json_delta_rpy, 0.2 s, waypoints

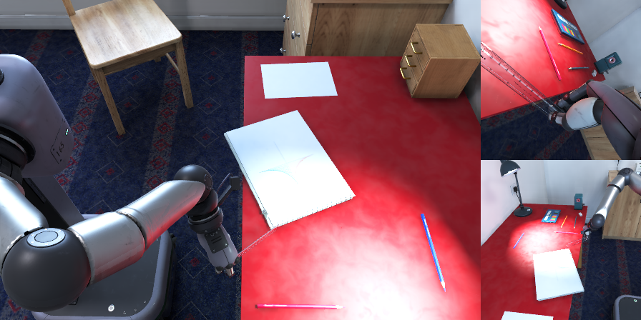R 461 -195 770, 0 0 -100, 49 -87 0, 0, tips 13 33 104, 20 42 106, 5 43 105, -8 35 48. Camera 497 -484 1523, -1 59 -81, 100 2 -1

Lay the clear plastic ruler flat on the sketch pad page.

{"arm": {"position": {"x": 6.5, "y": -0.7, "z": 23.2}, "rotation": {"roll": 0.1, "pitch": 0.0, "yaw": 1.0}, "thumb": {"thumb_x": 0.7, "thumb_y": 12.2, "thumb_z": -4.4}, "index": {"index_x": -1.9, "index_y": -6.6, "index_z": -2.6}, "middle": {"middle_x": -0.6, "middle_y": -6.0, "middle_z": -3.3}, "ring": {"ring_x": 0.0, "ring_y": 1.0, "ring_z": -1.0}}}
